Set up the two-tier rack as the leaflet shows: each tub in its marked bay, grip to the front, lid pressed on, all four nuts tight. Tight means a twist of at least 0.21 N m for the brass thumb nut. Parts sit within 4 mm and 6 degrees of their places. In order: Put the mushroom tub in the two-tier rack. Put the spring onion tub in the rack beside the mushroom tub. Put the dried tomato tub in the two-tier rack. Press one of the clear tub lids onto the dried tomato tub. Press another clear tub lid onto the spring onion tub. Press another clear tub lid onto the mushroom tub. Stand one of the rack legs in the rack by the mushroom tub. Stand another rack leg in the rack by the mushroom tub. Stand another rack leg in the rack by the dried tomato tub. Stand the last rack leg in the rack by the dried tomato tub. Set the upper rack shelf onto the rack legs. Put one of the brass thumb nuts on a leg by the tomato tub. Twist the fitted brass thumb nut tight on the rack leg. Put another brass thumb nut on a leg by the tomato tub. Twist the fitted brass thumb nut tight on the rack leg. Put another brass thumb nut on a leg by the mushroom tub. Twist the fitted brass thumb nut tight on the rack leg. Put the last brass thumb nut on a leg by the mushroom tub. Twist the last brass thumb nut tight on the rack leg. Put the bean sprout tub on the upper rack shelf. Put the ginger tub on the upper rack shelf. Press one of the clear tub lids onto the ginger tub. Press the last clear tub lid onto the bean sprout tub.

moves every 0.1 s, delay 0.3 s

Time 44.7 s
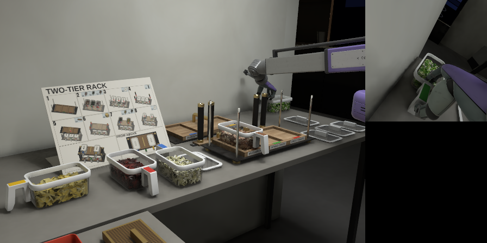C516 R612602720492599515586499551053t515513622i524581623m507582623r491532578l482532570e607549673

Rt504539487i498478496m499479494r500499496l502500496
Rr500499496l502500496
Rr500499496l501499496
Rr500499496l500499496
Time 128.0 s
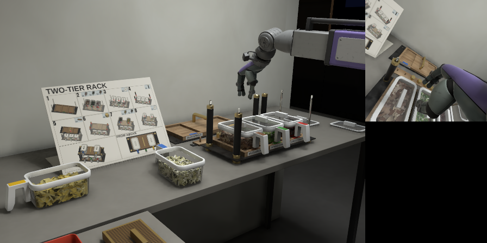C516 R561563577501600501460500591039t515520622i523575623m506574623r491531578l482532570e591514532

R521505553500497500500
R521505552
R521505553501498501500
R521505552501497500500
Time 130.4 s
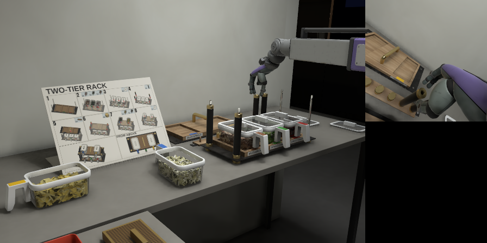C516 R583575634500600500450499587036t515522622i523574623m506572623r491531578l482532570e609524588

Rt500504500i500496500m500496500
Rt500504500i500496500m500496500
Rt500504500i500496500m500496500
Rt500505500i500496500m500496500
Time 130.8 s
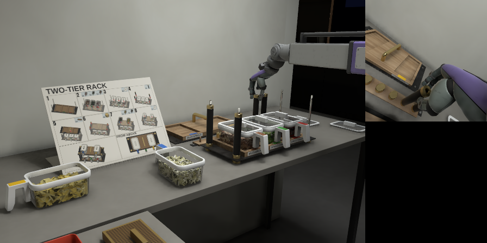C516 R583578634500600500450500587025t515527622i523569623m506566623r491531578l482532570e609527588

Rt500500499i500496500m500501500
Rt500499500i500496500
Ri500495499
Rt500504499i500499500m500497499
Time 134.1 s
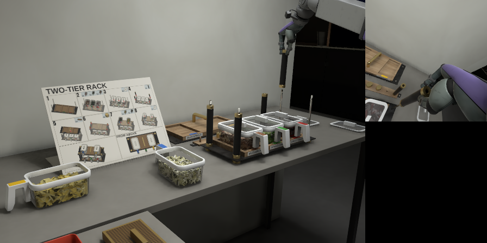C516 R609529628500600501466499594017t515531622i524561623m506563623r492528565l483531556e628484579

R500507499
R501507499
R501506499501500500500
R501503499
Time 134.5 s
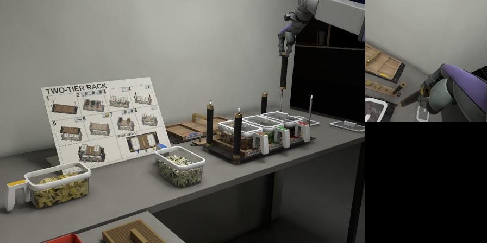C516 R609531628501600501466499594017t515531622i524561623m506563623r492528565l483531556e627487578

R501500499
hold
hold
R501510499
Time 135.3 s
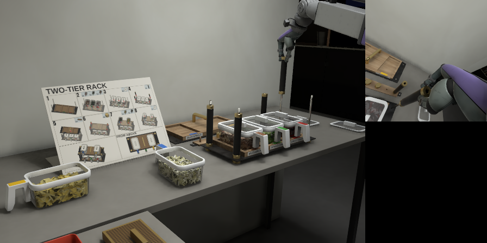C516 R609537628502600502466499594017t515531622i524561623m506563623r492528565l483531556e627491578

R501541499
R501540499
R501539499
R501534499
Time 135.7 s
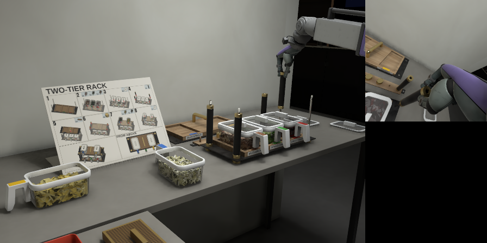C516 R609557628501600502466499594017t515531622i524561623m506563623r492528565l483531556e628508578

R501528499t501509497i499497499m500494498
R501519499t500503499i500499500m500498499r500500499
R501512499t500499500i500501500m500501500r500500501
R501505499r499500500
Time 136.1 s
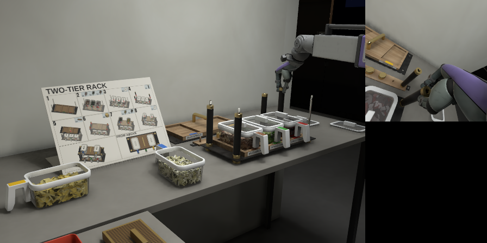C516 R609572628501600502466498594017t515531622i524561623m506563623r492528565l483531556e627521578

Ri500501500m500501500r500500499
Rt500499500i500501500m500501500r500500499
Rt500497500i500503500m500503500
R501499499t500493500i500509500m500506500r500500503l500499503
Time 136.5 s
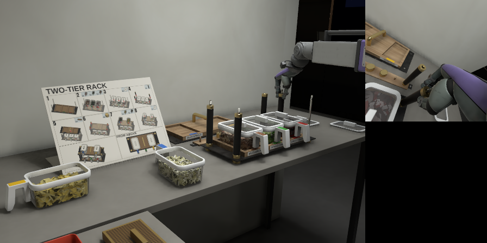C516 R609575628501600502466498594020t515529622i524563623m506565623r492528565l483531556e628525578

Rt500492500i500511500m500508500l500500505
Rt500495500r499502507l499501510
Ri500504500r499502506l499501507
Rr500501505l500500504
R501493499r500501503l500501502
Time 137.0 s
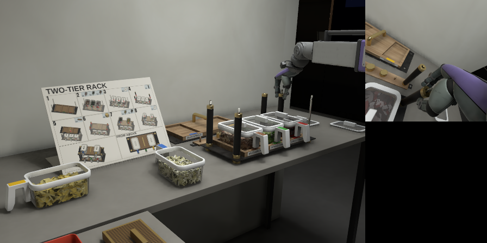C516 R609575628502600502466498594035t515522622i524572623m506572623r492528568l483531560e627525578

R501483499r500501503l500501502
R501473499t500499500i500501500m500501500l500501502
R501465499r500501503l500501505
R495469505499498500500
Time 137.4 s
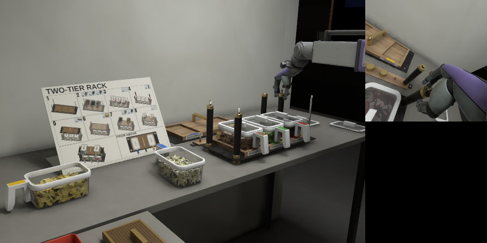C516 R609574628502600502466498594038t515521622i524574623m506574623r492530574l482531565e627522578

R484481514499495500500l500500502
R476497523499492501500l500500501
R473511526499490501500l500500501
R476517524499491501500
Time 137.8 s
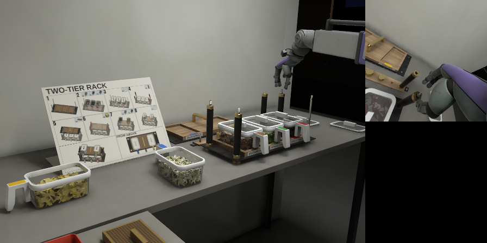C516 R607562630501600502464499593040t515520622i524575623m506575623r492531578l482532570e625513581

R481517518500493501500
R488512510500495501500
hold
R500500500
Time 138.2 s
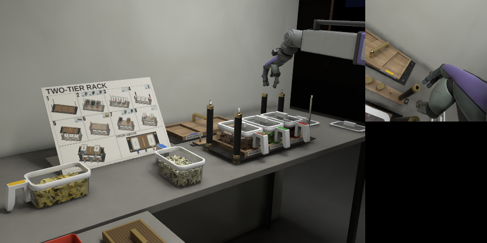C516 R596566640501600500453501588040t515520622i524575623m506575623r492531578l482532570e619517594

hold
hold
R501504499
R501510499
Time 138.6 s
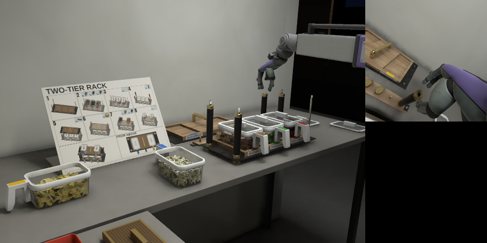C516 R594569642500600500450500587040t515520622i524575623m506575623r492531578l482532570e618519595

R501514499
R501515500t500502500i500496500m500497500
R502514500t500506500i500493500m500494500
R502511499i500493500
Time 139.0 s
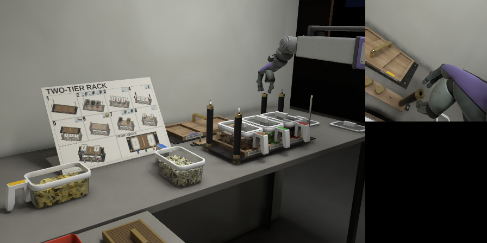C516 R594573642500600500450500587040t515520622i524575623m506575623r492531578l482532570e618522595

R501506499t500505500i500493500m500494500
Rt500504500i500493500m500494500
Rt500504500i500493499m500494500
Rt500505500i500493499m500494500
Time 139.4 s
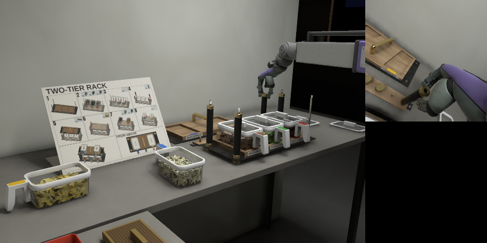C516 R594578642500600500450500587028t515525622i524568623m506569623r492531578l482532570e618527595

Rt500505500m500494500
Rt500502499i499501500m500498499
Rt500507498i499500500m500497499r500500498l501500499
Rt501512496i499497499m500496497r500499496l501499497
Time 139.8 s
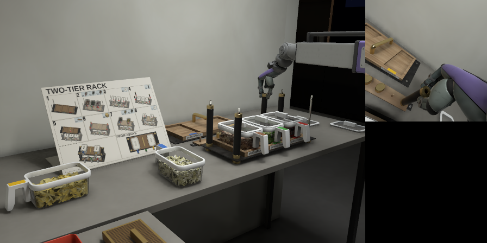C516 R594578642500600500450500587019t515528623i524561623m506563624r492531578l482532570e618527595

Rt501514496i499494499m500493497l502499496
Rt501508497i499496499m500495497r500499496l502499496
Rr500499496l502499496
Rm499495498r500499496l501499496
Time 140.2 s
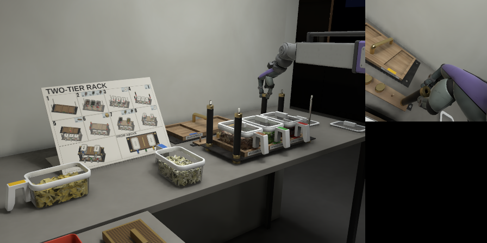C516 R594578642500600500450500587018t515530622i524562623m507563623r492530576l482531568e618527595

Rr500499496l501499496
Rt500509498r500499496l501500497
Rr500499496l501500497
Rr500499496l500500498
Rr500499496l500500498
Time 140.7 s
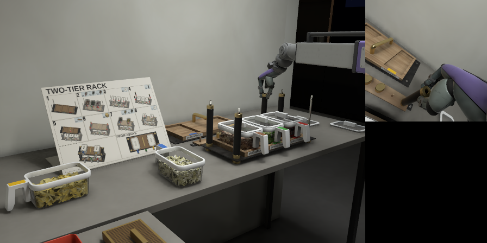C516 R594578642500600500450500587018t515529622i523562623m506563623r492529571l484530562e618527595

Rt501510497r500500496
Rl500501499
Rm500494498r500500497l500501499
Ri500496499
Rr500500497
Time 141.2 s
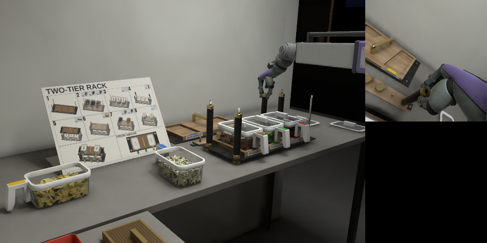C516 R594578642500600500450500587018t515529622i523562623m506563623r492528566l483531557e618527595

Rt501511497
R501492499
R501481499
R502471498
R504463496500501500500
R506455494500502500500i499495499m500493497r499501498
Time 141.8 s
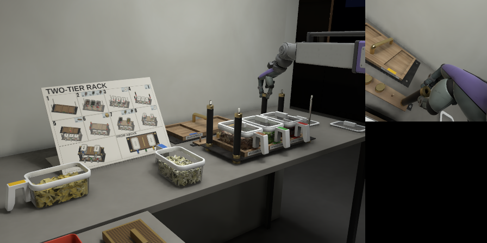C516 R594576642500600500450500587018t515530622i524562623m506563623r492528564l483531557e618524595

R508448492500503500500
R509444490500503501500
R510444489500503500500
R510443488500503500500
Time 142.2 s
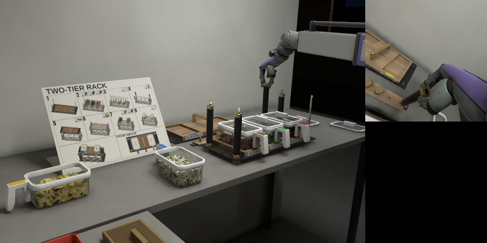C516 R595560640500600500452500588018t515530622i524562623m506563623r492528564l483531557e619509593

R511444487500503500500
R516447482500503500500
R522453476499503500500
R528467468499503500500
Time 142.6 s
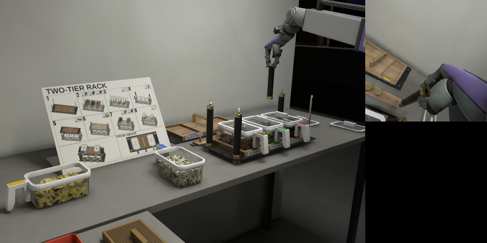C516 R599537636500600500456500590017t515529622i524561623m506563623r492529564l483531557e622489587

R533484461500503500500
R536499457500503500500
R538507456499503500500
R537511458499503500500
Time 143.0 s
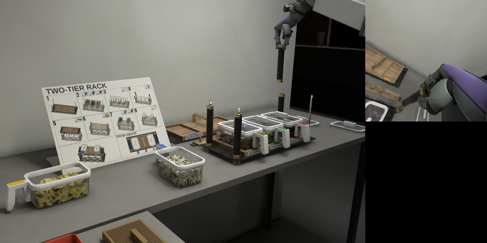C516 R608521625500600500460500592017t515529622i524561623m506563623r492529564l483531557e630478575

R534512459499503499500
R530511465
R522509474500502500500
R514506484
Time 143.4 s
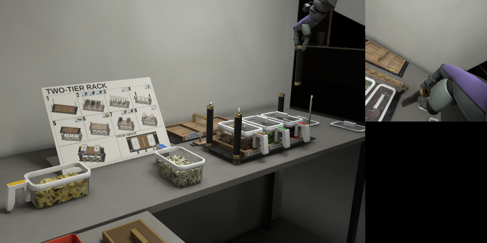C516 R623524607499600500464499593017t515529622i524561623m506563623r492529564l483531557e643482557

R507502492
R502499498499500499500
hold
hold
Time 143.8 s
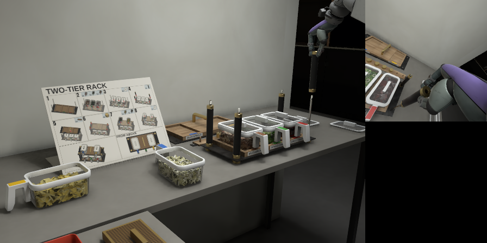C516 R630528598499600501466499594017t515529622i524561623m506563623r492529564l483531557e648485549

hold
hold
R501499499
R501500499
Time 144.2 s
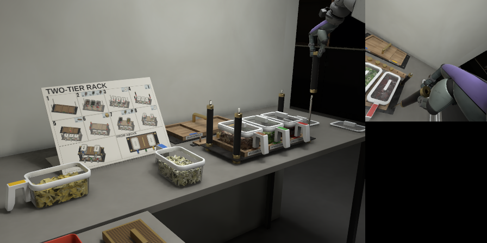C516 R630528598500600500466500594017t515529622i524561623m506563623r492529564l483531557e647485549

hold
hold
hold
R501502499501500501500
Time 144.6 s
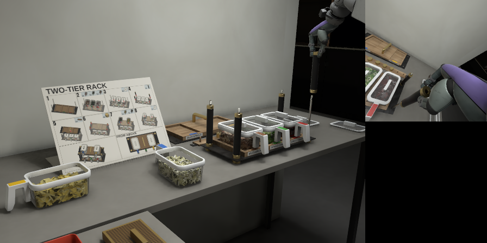C516 R630528598500600500466500594017t515529622i524561623m506563623r492529564l483531557e647485549

R500506498501500502500
R500508498
R501508499500500501500
R501507500
R501506499
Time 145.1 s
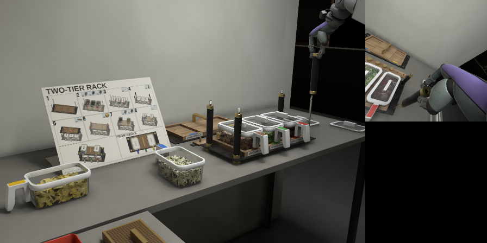C516 R630530597499600501466499594017t515529622i524561623m506562623r492529564l483531557e648488548

R501503499
hold
hold
R501511499
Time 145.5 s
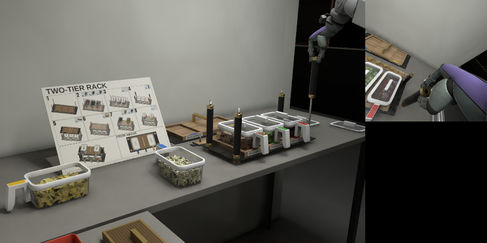C516 R630534597498600501466499594017t515529622i524561623m506562623r492529564l483531557e648490548

R501524499
R501535499
R501539499
R501541499
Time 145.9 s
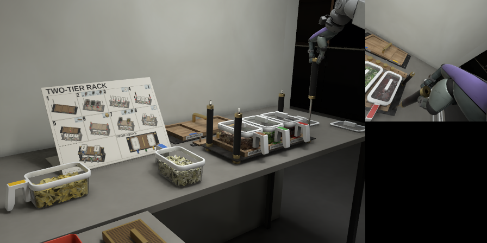C516 R630535597498600501466499594017t515529622i524561623m506562623r492529564l483531557e648492548

R501541499
R501540499
R501539499
R501533499
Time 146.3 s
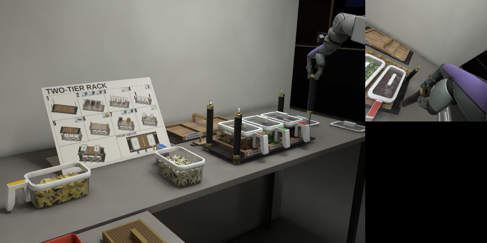C516 R630554597498600500466499594017t515529622i524561623m506562623r492529564l483531557e648509548

R501527499t501509497i499497499m499496498r500500499
R500519499t500503500i500499500m500499500l501500500
R500513499t500499500i500501500m500501500r499500500l499500500
R501506499r499500500l499500500
